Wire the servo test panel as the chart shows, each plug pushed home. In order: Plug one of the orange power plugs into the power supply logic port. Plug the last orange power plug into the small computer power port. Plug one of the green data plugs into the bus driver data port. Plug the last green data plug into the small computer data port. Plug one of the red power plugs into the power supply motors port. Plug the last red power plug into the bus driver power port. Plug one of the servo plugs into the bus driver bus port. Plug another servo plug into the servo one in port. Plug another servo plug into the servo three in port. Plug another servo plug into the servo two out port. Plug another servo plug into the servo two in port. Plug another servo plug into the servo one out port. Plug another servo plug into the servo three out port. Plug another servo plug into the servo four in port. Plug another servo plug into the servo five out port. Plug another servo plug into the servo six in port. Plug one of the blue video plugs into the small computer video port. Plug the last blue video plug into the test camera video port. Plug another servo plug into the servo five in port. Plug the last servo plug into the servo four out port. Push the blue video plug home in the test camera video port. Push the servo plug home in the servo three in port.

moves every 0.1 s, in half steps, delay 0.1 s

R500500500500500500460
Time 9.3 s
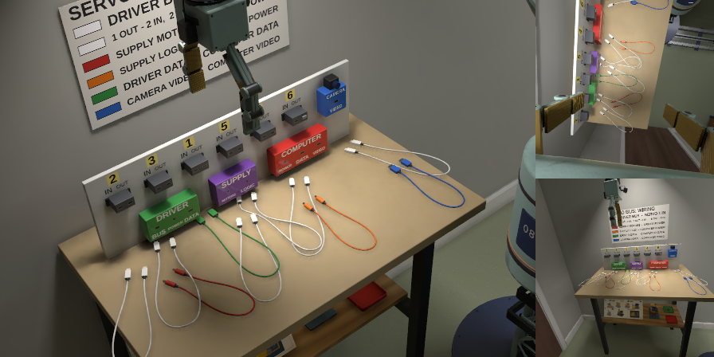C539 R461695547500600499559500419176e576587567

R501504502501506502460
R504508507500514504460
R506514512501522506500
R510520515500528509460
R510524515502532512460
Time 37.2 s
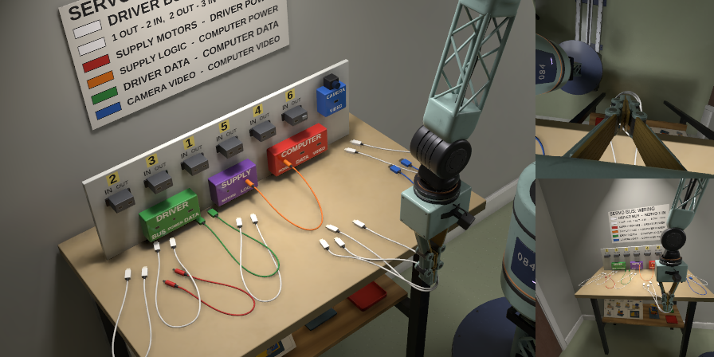C539 R562795528499600500419499442000e601601550

R470424500
R441452495
R405486491
R386504489
R386500494
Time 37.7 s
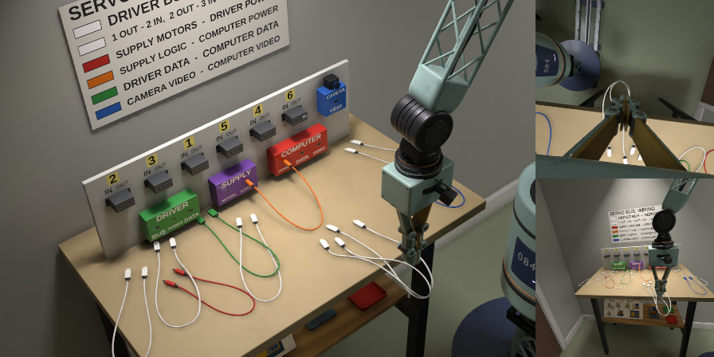C539 R550781528499600500419499442000e608597557

R385500492
R384502490
R385504492
R385506495
R385506495
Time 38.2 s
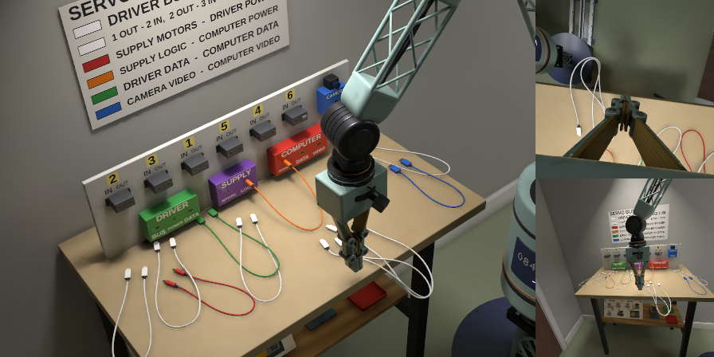C539 R519780526501600500419501442000e588606554

R384504493
R385502492
R389504495
R393518495
R405534495
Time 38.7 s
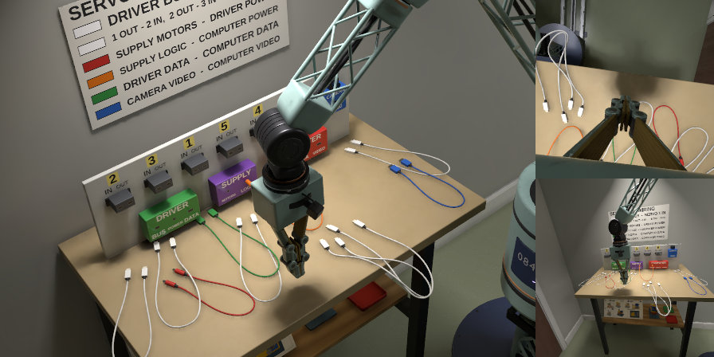C539 R489781524502600500419501442000e569617551

R437550497
R472554499
R493540499
R501518497
R515504490
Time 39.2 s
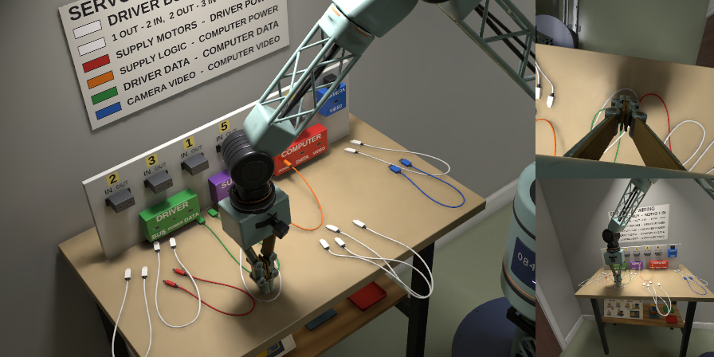C539 R474792523501600500419501442000e556627549

R530502480
R552500470
R574500464
R587500464
R590498473
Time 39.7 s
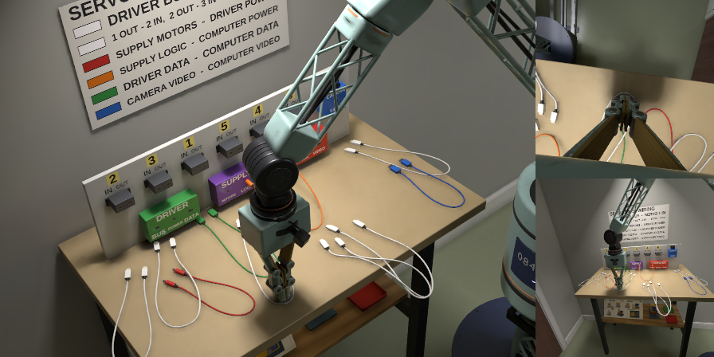C539 R485792517499600500419499442000e562623545

R590500482
R588502488
R589502490
R588502490
R578506493
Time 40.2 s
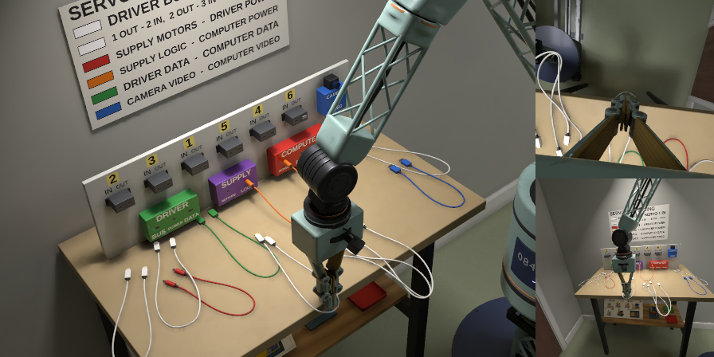C539 R510793512497600500419498442000e576615542

R569510493
R564512494
R562512493
R560512494
R555512494
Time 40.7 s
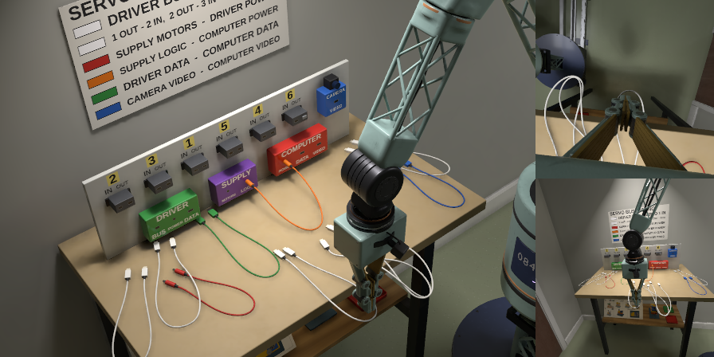C539 R528795510498600500419498442000e585611540

R533508494
R511502499
hold
hold
hold
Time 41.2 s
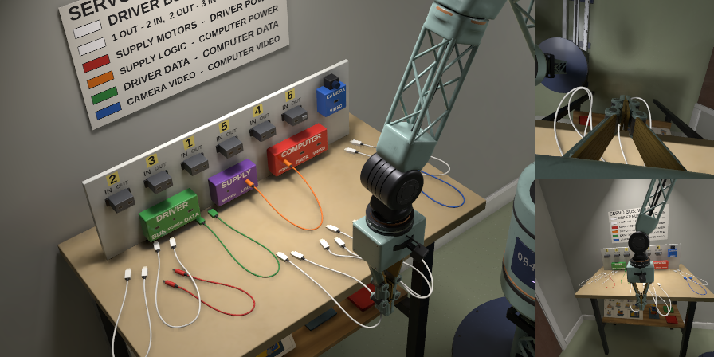C539 R537797509499600500419499442000e587610539

hold
R496478502
R490452503
R490428507
R483426511
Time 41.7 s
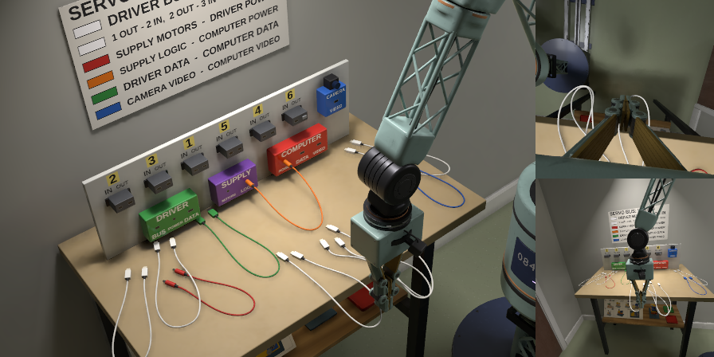C539 R536792509499600500419499442000e590608541

R453450527
R419480540
R402502546
R404504545
R401502547
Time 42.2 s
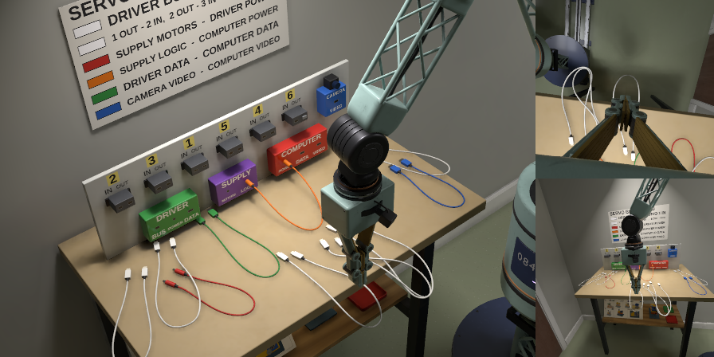C539 R521781517500600499419500442000e589606549

R402498549
R402498549
R402502546
R406502545
R408506544
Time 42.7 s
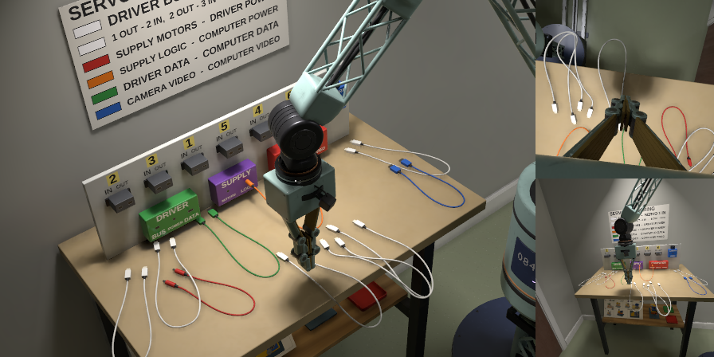C539 R495780530501600499419500442000e573613555

R413522541
R424538535
R450550521
R480552508
R496538502
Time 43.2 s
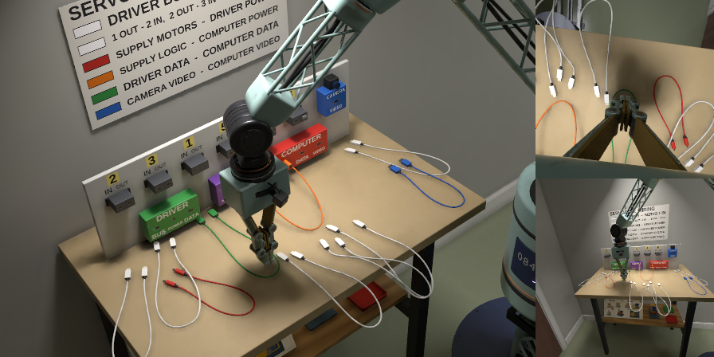C539 R474787539502600499419501442000e558623559

R502520499
R505506488
R510500477
R519496459
R525496444
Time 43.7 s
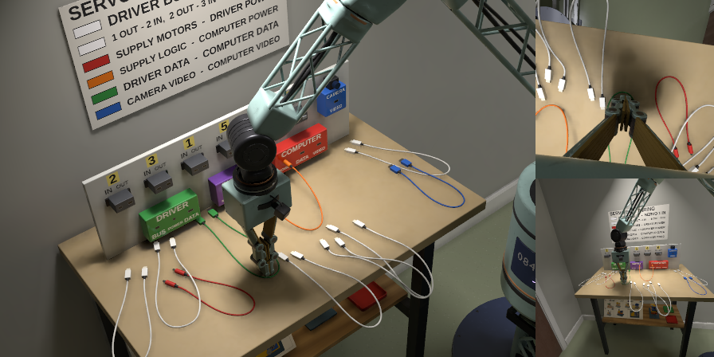C539 R475792537499600500419500442000e556625557

R527498439
R522502443
R515502456
R510502468
R505502484
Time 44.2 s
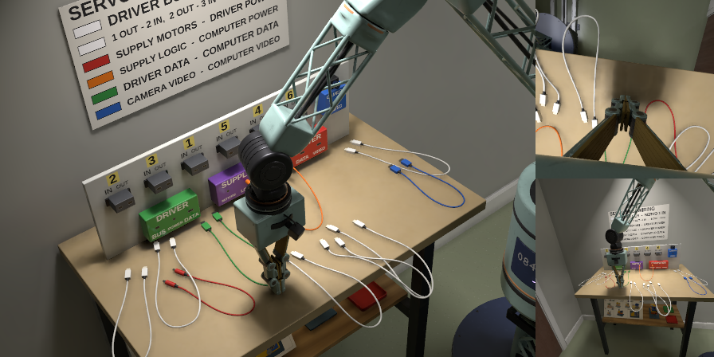C539 R481792522499600501419500442000e560624548

hold
hold
hold
R500478504
R498462513
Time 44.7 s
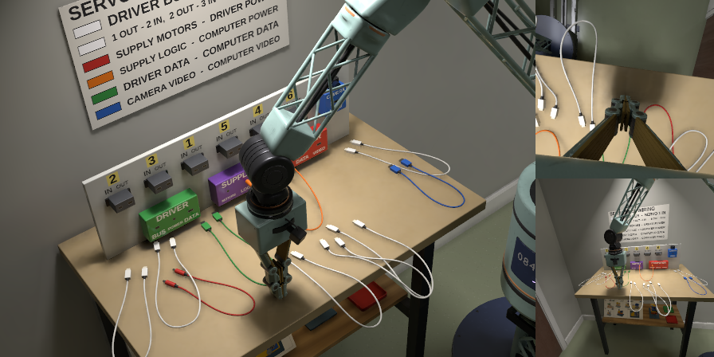C539 R481792520499600500419499442000e560624547

R485472540
R472500564
R475524560
R484532535
R494528514
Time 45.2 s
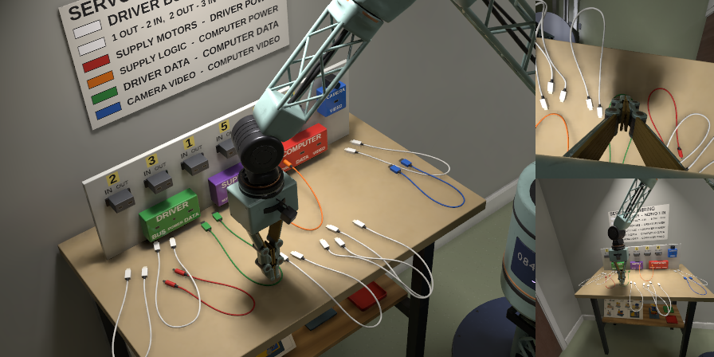C539 R477789531499600499419499442000e559623554

R500516504
R505504493
R510502481
R518500466
R523500457
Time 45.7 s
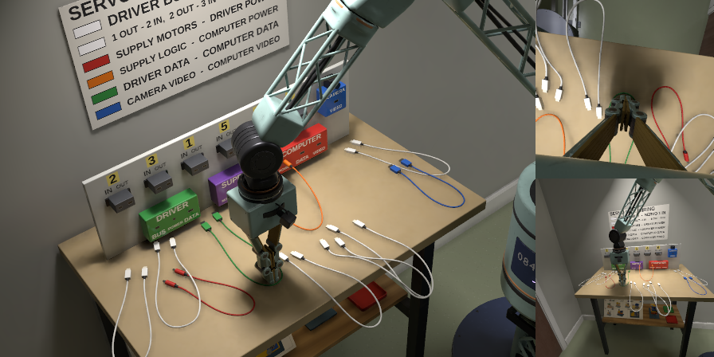C539 R477793531499600500419499442000e557625553

R519500459
R512500471
R506500486
hold
hold
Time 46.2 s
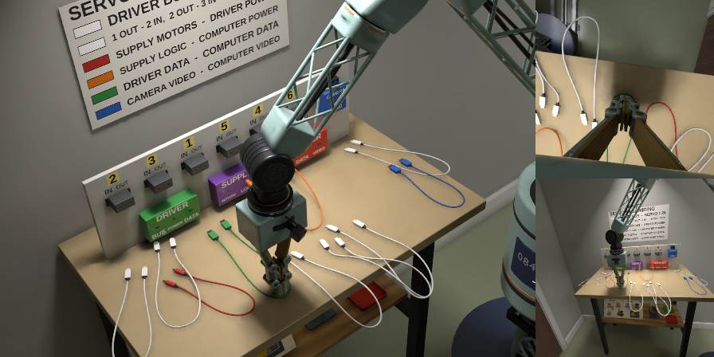C539 R481793523499600501419500442000e560624548

R496478505
R493452508500500500540
R489424513500500500540
R482412518503500501540
R474414532503500501540
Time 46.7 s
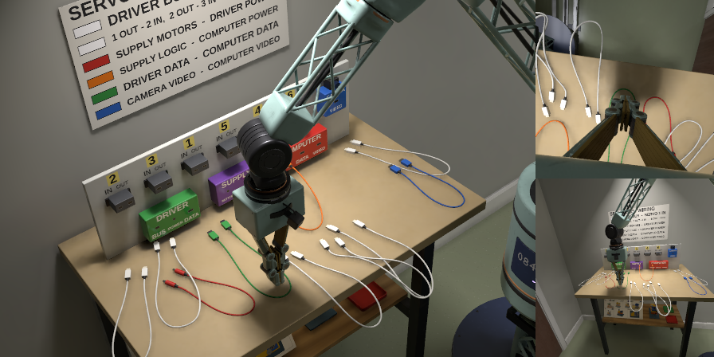C539 R480783524499600500419499442000e564620551

R461424543503500501531
R445454558503500501500
R435480570504500500500
R427496576505500502500
R426500579
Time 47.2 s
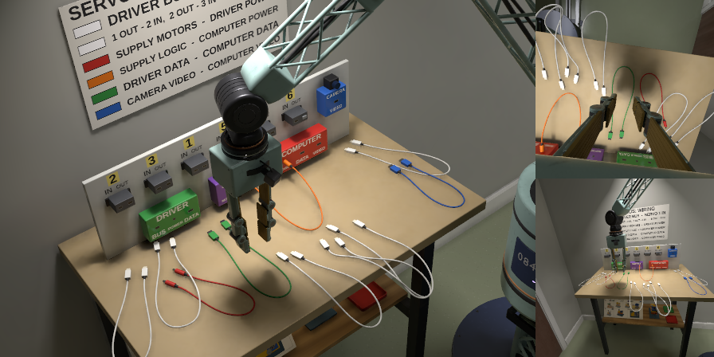C539 R468767537498600502419499442042e565618559

R428502583504500503500
R429506584505500504500
R437516578
R444526570505500504500
R461534547
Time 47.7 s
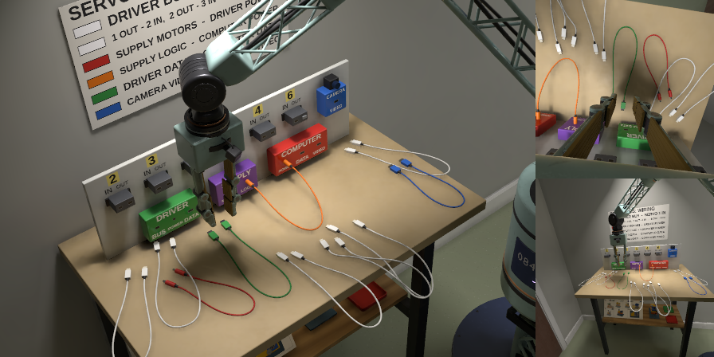C539 R450768559497600504419500442042e553626568

R481532524
R493520508
hold
hold
hold
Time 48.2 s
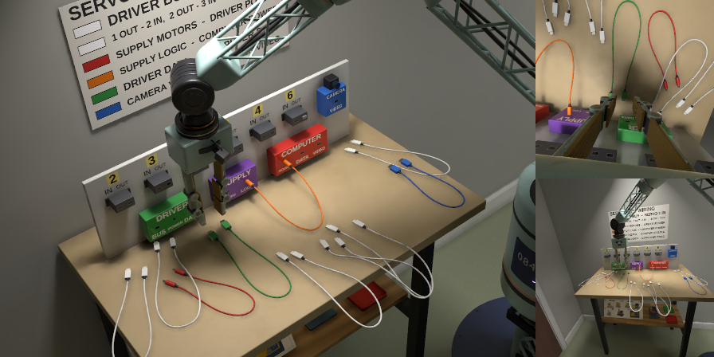C539 R444774566496600505419500442042e548630571

R501518497501500502482
R501538497
R502558499
R503566501
R502560499
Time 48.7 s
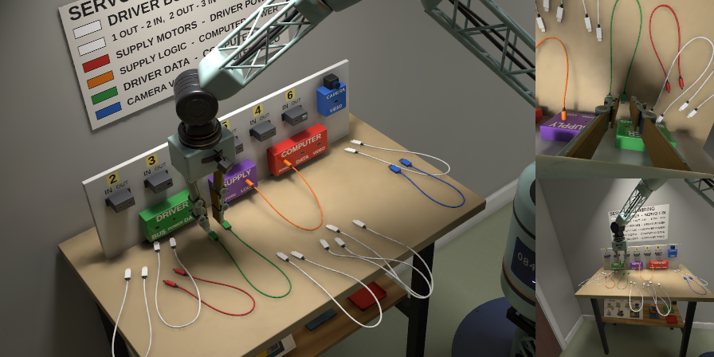C539 R444781565495600506419500442024e546632570

R500546500
R503528501
R502516499
hold
hold
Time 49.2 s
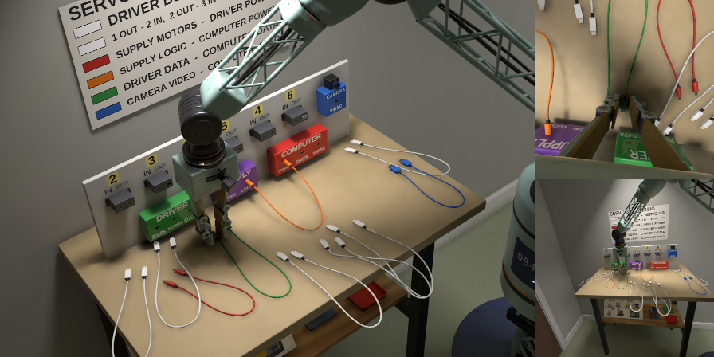C539 R445792565495600506419499442024e541636569

R500504500500500500490
R500504500500500500490
R500504500500500500490
hold
R498504501500500500492
R497504499500500500492
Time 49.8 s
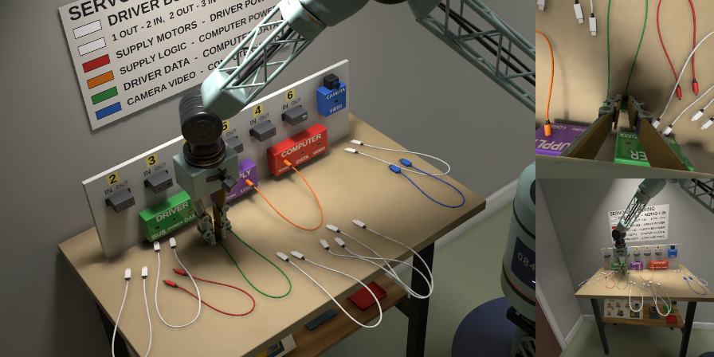C539 R445792565495600506419499442016e541636569

R497504499500500500492
hold
hold
hold
R498480496
R496456493
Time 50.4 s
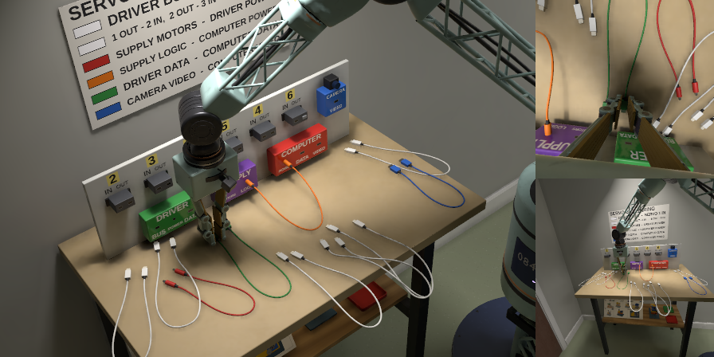C539 R445792565495600506419500442015e541636570

R489430492
R479428495
R471450509
R467480519
R472510524500500500500
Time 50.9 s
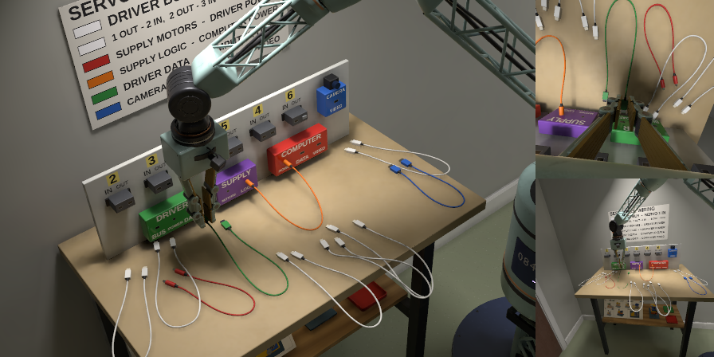C539 R440777565495600506419500441015e545633570

R482520523
R491516514
hold
hold
hold
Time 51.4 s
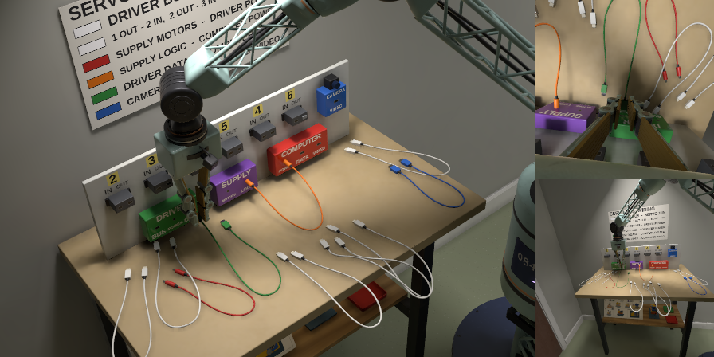C539 R436780569495600505419499442015e541636572

R498500505
R494500510
R492500511
R490500512
R490498514
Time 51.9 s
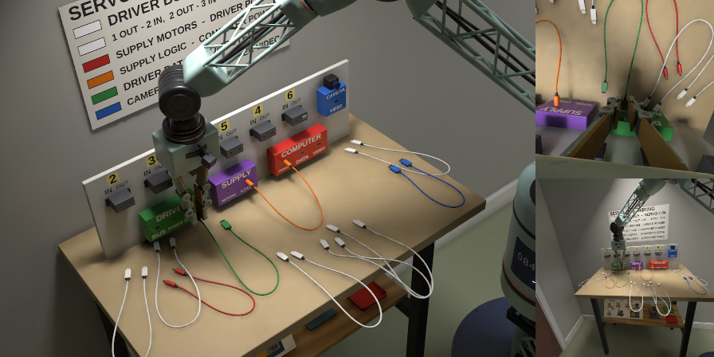C539 R435779571495600506419499441015e541637573

R488500515
R488498515
R486498516
hold
hold
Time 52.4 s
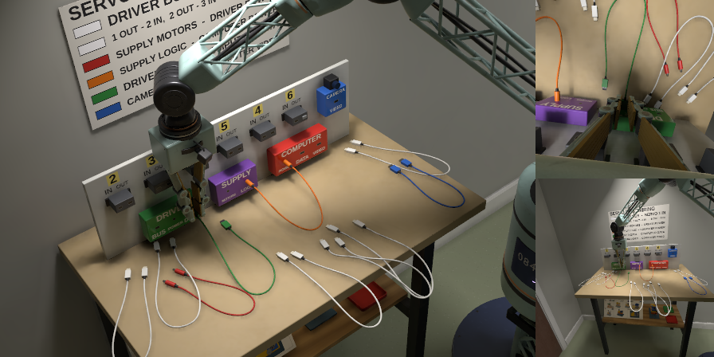C539 R434779573497600504419500442015e539638575

R495500503
R497500499504498503514
R497500499502498504507
R498500501501500502500
hold
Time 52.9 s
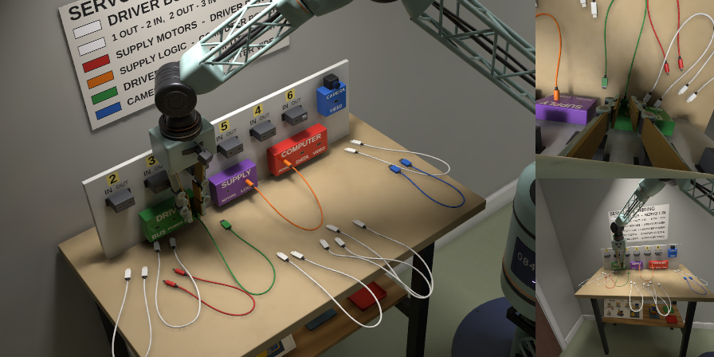C539 R433779573495600506419499441024e540638574

hold
hold
hold
hold
hold
R503478494500500500520
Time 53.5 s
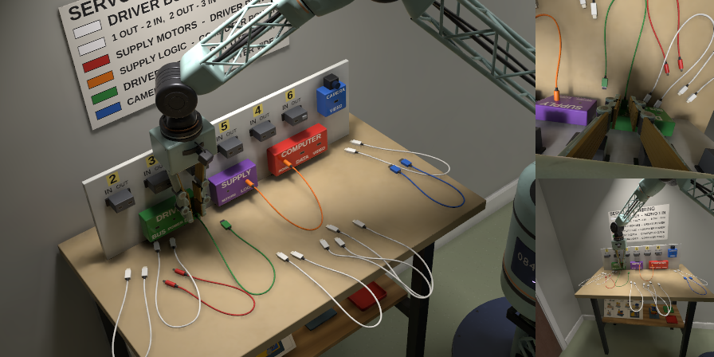C539 R434779573495600506419499441022e540638574

R512456489
R534442496
R552450504500502500500
R567480512
R570512513499502498500
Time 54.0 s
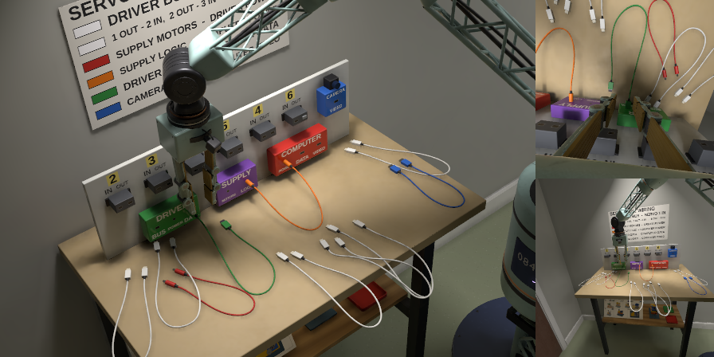C539 R440769572494600506419499442042e548629574

R551532512
R528530506
R510520502
hold
hold
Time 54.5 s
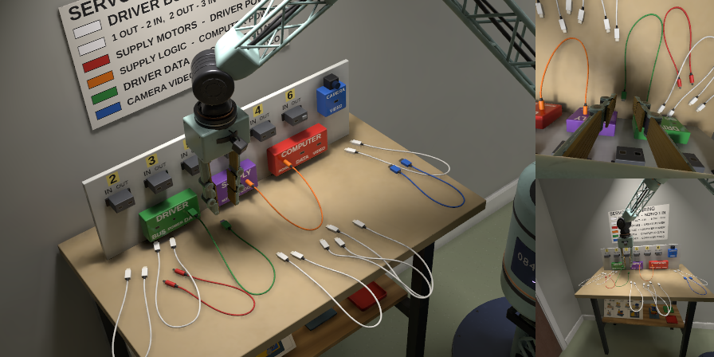C539 R452774574494600505418498442042e554625575

hold
R500518500502500499482
R500536500
R497556499500498500500
R497560499
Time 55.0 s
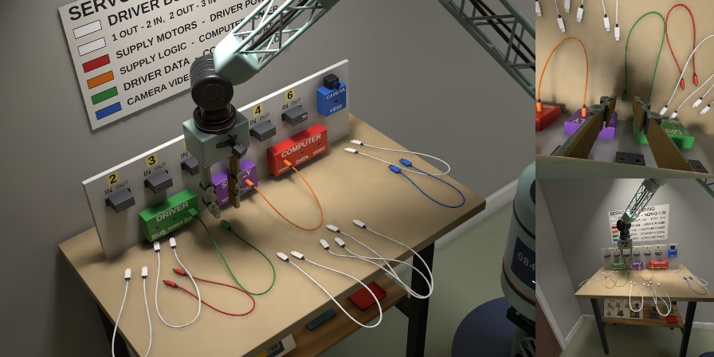C539 R452778574495600506418500442042e552627575

R499560498
R502546499
R502528499
R500516500
R501506502
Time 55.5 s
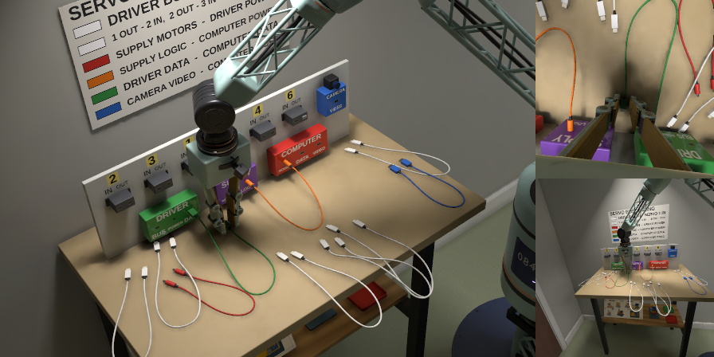C539 R452791574496600506419500442024e545632574

hold
hold
R500504500500498500490
R500504500500498500490
R501504502502500499490
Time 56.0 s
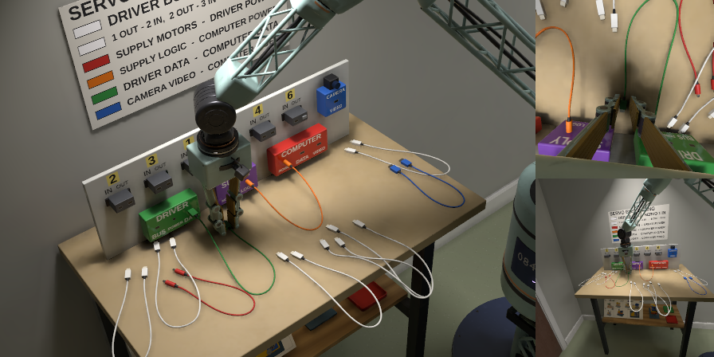C539 R451792574495600505419499441024e545632574

hold
R500504500501500502492
R500504500500500500492
R500504500500500500492
hold
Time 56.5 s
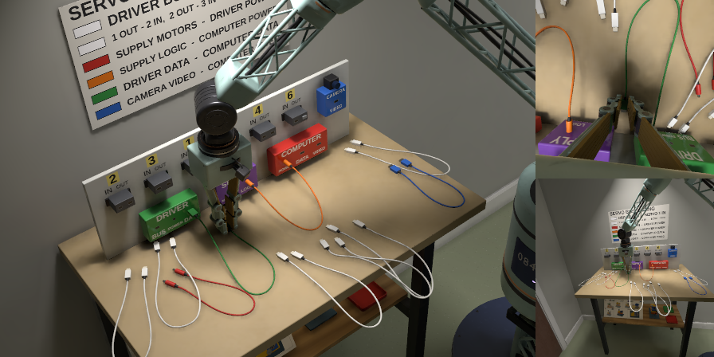C539 R452792574495600506419499441015e545632574

hold
R503482496
R506456495
R508424498
R505410502
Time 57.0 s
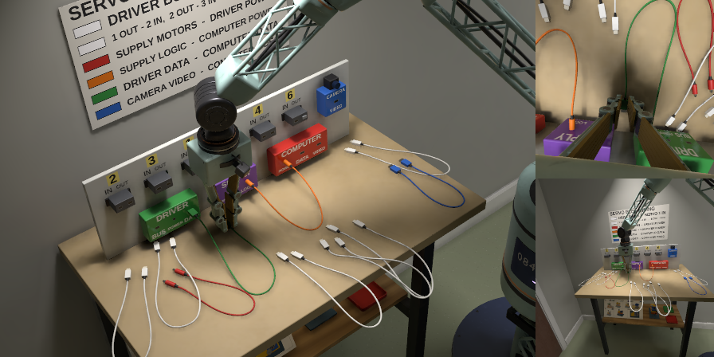C539 R452788574495600506419499441015e548630574

R513402507
R520404512
R534414525
R547430539
R564460550
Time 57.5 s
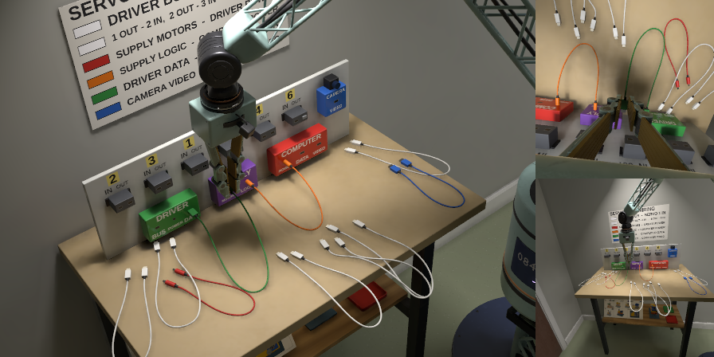C539 R457763576494600506419499441015e562618576

R577486557
R583498560
R586498561
R586498561
R584500562
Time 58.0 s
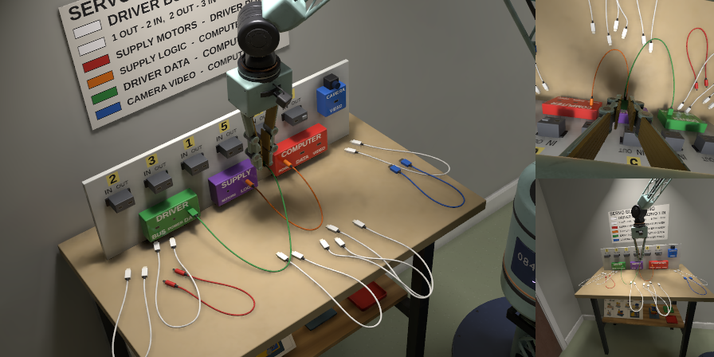C539 R478758591493600505419497441015e580607583

R583504560
R585508559
R581522555
R571536549
R546556537
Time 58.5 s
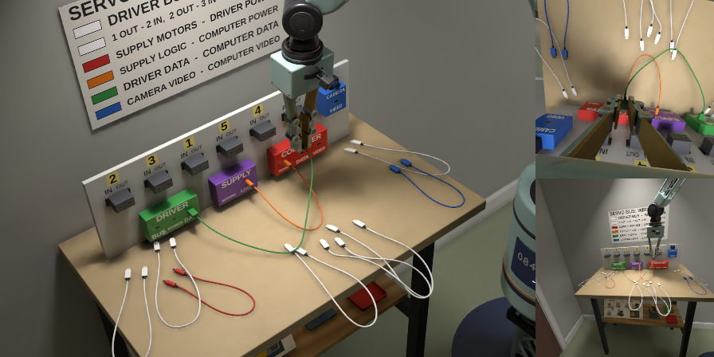C539 R500760607493600505419497441015e595600590

R525566526
R504564521
R491550523
R487538523
R484530522
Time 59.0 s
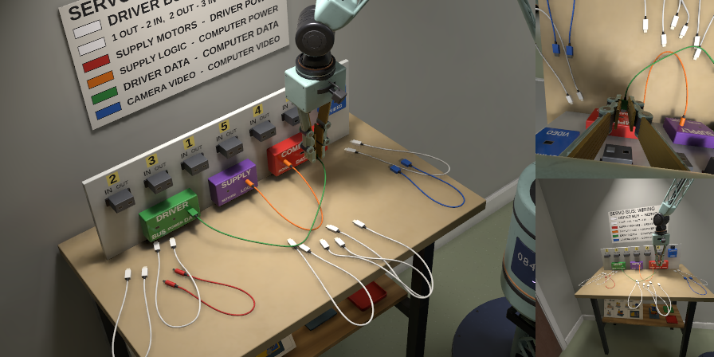C539 R506775615496600506419500441015e588604595

R491514514
R498504505
hold
hold
R498500505
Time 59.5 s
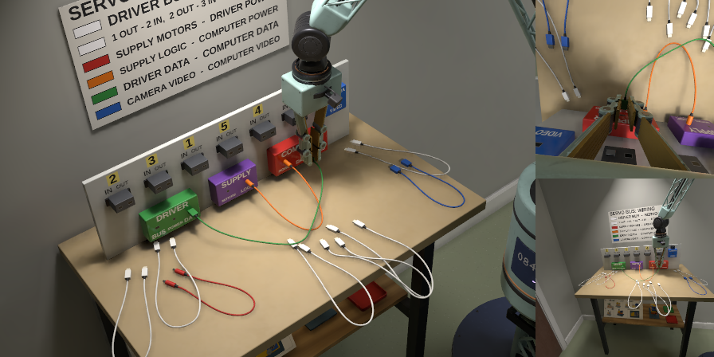C539 R504779618495600506419499441015e584606596

R495502512
R491502514
R491500514
R491498514
R490500514
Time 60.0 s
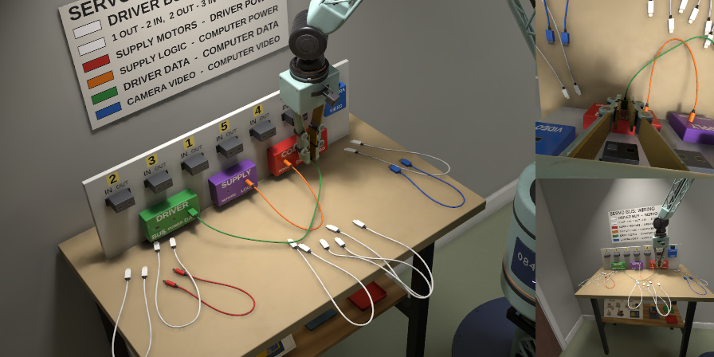C539 R503779620495600505419499441015e583607598

R488500515
R488500515
hold
hold
R496500505
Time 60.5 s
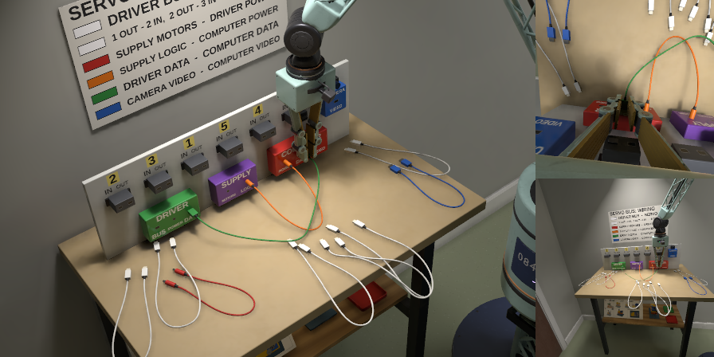C539 R502779622496600504419500441015e581608599

R500500500504500503514
R500500500503500501507
hold
hold
R502500499
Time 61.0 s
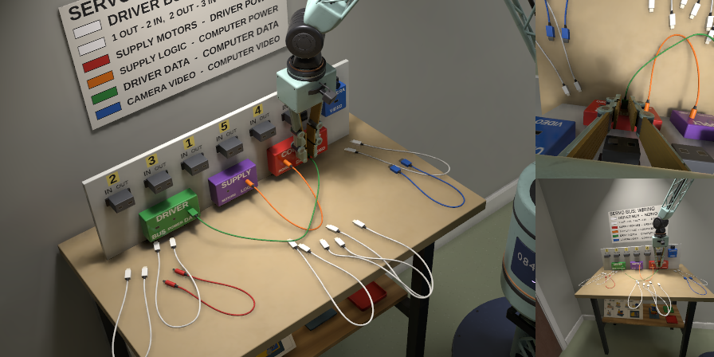C539 R502779622496600506419500442022e582607599

hold
hold
hold
hold
R505478493
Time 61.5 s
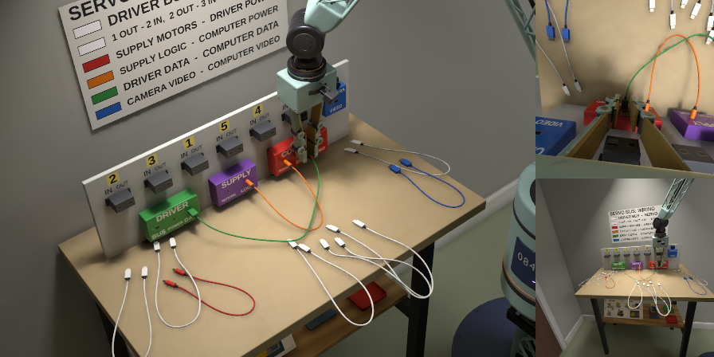C539 R502779622495600506419500441022e582607599

R510456484
R511442460
R503448437
R477470422
R449492416496500497478
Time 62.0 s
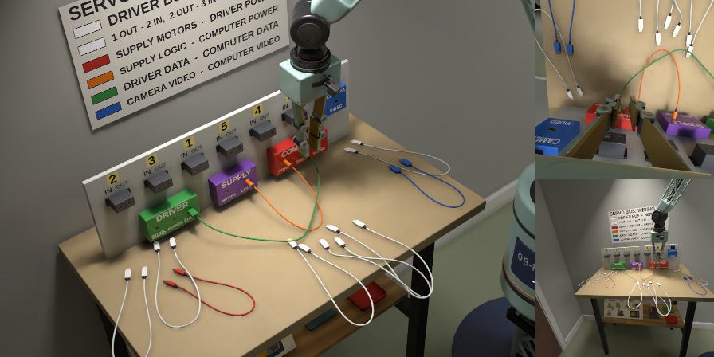C539 R503767612495600507419500441022e591602593

R431504412
R437500409
R439500408496500500500
R438504411
R440502412
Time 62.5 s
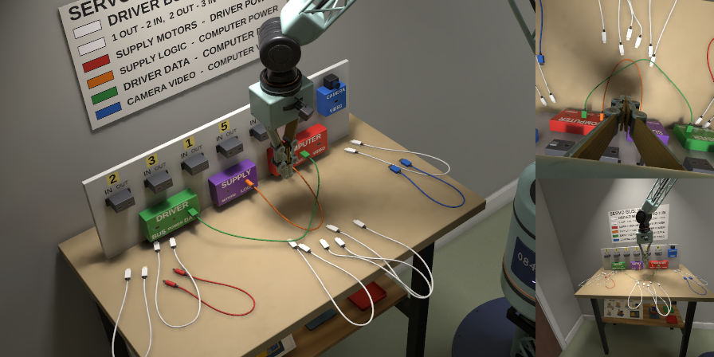C539 R486767588497600506419501442000e580607583

R441500409494500501500
R439502410
R439506412
R438504415
R437502418496500500500
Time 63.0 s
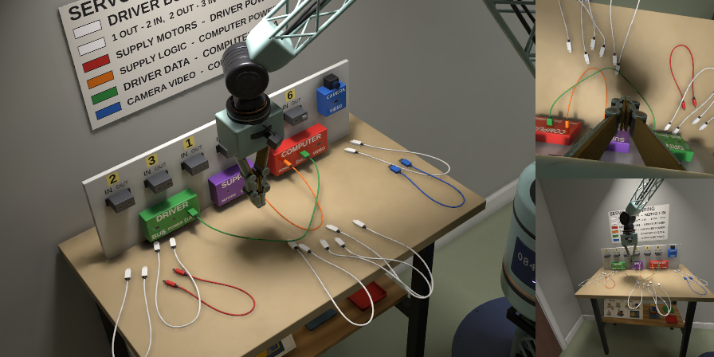C539 R470767564498600505419501442000e568614572

R438502415
R438502411
R439502410495500503500
R438504411
R437504413
